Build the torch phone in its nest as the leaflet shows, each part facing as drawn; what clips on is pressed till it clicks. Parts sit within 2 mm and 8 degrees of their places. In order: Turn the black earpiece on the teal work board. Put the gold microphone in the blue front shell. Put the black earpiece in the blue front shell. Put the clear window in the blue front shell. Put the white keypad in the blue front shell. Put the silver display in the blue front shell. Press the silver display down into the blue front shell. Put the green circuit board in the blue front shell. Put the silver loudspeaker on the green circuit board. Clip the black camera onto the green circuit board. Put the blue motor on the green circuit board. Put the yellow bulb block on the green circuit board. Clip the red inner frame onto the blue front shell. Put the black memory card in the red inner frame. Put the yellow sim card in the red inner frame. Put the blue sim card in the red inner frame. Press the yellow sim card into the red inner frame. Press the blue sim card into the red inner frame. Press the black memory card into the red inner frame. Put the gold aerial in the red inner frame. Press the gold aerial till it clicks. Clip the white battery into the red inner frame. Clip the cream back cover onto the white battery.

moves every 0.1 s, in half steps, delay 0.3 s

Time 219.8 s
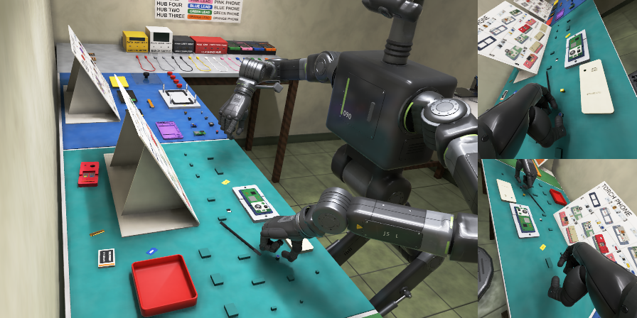C528 R509638536499600500454500411011t517528607i517566608m506543574r490540566l479539559e547600631 L543654427498600502576503435007t518469606i518437608m507456574r490460566l479461560e626591379

L498506499
L498508499
L500506500
L500506500
L500506500
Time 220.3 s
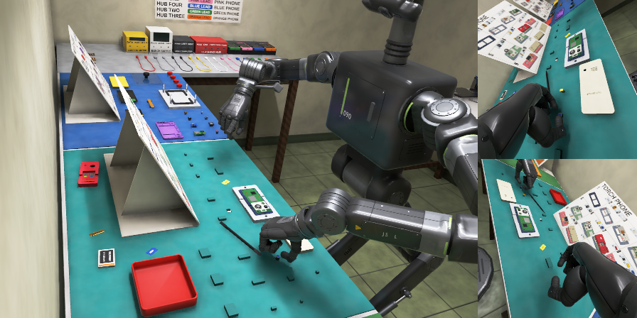C528 R509638536499600500454500411011t517528607i517566608m506543574r490540566l479539559e547600631 L542655427498600502576503435007t518469606i518437608m507456574r490460566l479461560e625592379

hold
hold
hold
Lt500495500i501505500
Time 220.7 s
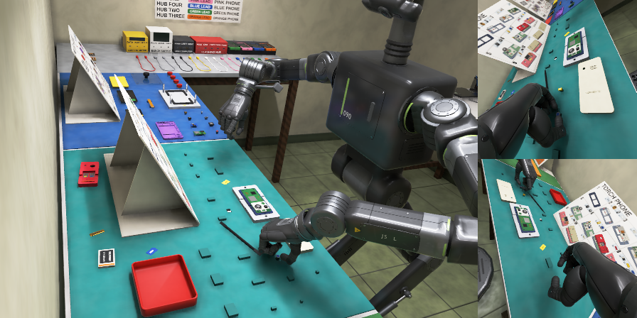C528 R509638536499600500454500411011t517528607i517566608m506543574r490540566l479539559e547600631 L543656427498600502576503435007t518469606i518437608m507456574r490460566l479461560e625592379

hold
Li501505500
Li500505500
Lt500499500i500505500
Lt500501500i500503500
Lt500500498i500502498m500500499r500500499l500500499
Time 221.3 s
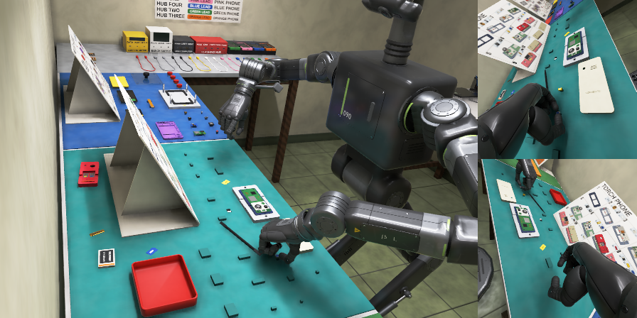C528 R509638536499600500454500411011t517528607i517566608m506543574r490540566l479539559e547600631 L543656427498600502576503435000t518464607i519442608m507456574r490460566l479461560e625592379

Lm500500497r500500497l500500498
Lt500497498i500503498l500500497
Li500503499m500500497r500500497
Lm500500497r500499498l500499498
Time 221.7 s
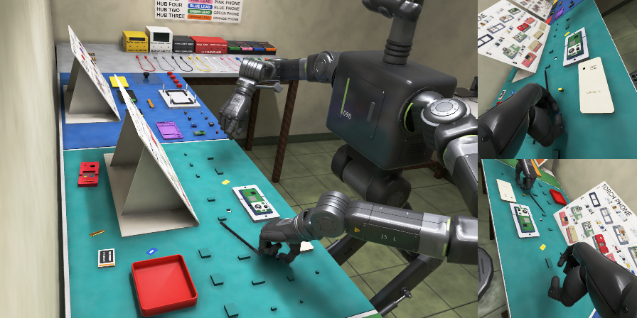C528 R509638536499600500454500411011t517528607i517566608m506543574r490540566l479539559e547600631 L542656427498600502576503435000t518465607i519445609m507456574r490460566l479461560e625592379

Lt500497499
Lr500499499l500499498
hold
L500496500
